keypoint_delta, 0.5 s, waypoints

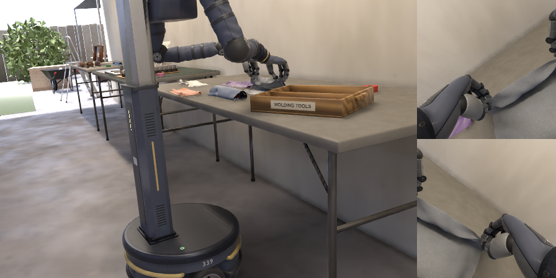R 306 217 1835, 23 95 19, 85 -29 43, 0, tips 17 42 122, 21 58 125, 4 57 125, -12 53 122, -28 55 110. L 212 216 2017, 29 96 8, -85 29 -44, 0, tips 16 -43 121, 21 -57 125, 4 -57 124, -13 -54 121, -28 -56 109. Base. Camera 1086, -2 25 97, 100 8 0

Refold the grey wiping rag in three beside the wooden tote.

R445538473530490516521489511t500509497i500492498m500496498r500500500l500500500 L447537473524494512530485515t501492497i500508497m500502499r500501500l500500500 B500500500
